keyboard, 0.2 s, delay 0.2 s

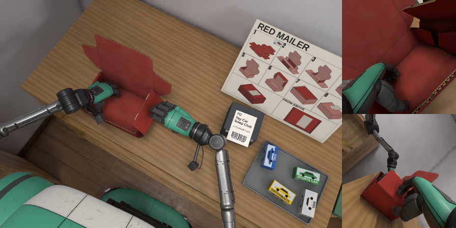R -28 874 303, -55 70 45, -68 -69 24, 36, tips 15 24 124, 21 73 124, 5 77 125, -13 71 122, -28 72 110. L -220 944 386, 0 100 1, -62 0 -79, 68, tips 13 -4 124, 21 -88 125, 4 -86 124, -13 -87 121, -27 -90 109. Base. Camera 960, 1 94 34, 100 -2 0

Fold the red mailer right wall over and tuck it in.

R> a14 r2 w7 k1 l1 z11 index 0 -2 1 middle 0 -1 0 L> x4
